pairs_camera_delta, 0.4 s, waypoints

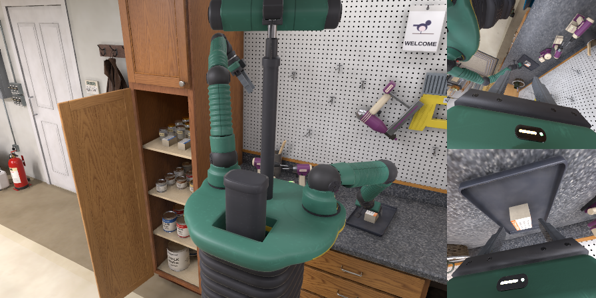R 784 329 1761, 47 41 79, -78 -23 58, 84. L 129 -285 1562, 58 79 21, 21 -39 90, 57. Base. Camera 1989, -2 -92 -39

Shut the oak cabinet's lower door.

R: position x=-53 y=-82 z=-125 rotation rx=+0.1 ry=+1.8 rz=+1.0 | L: position x=+0 y=+0 z=+0 rotation rx=+0.1 ry=+0.0 rz=+0.1 | base forward=+0 left=+0 turn_left=+0.0
